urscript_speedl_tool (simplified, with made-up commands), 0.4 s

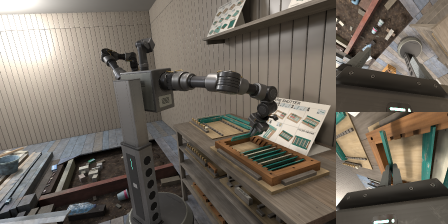R 457 443 1068, -16 85 51, 25 53 -81, 7. L -327 162 1903, 0 100 0, 73 0 -69, 110. Base. Camera 560, -3 24 97, 99 11 0

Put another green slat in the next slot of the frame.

right: speedl(in_tool([-0.026, 0.137, -0.061, 0.10, 0.00, 0.00]), a=5)
right: rq_move(255)
left: speedl(in_tool([0.000, 0.000, 0.000, 0.00, 0.00, 0.00]), a=5)
left: rq_move(0)
set_base([0.000, 0.000, 0.000])
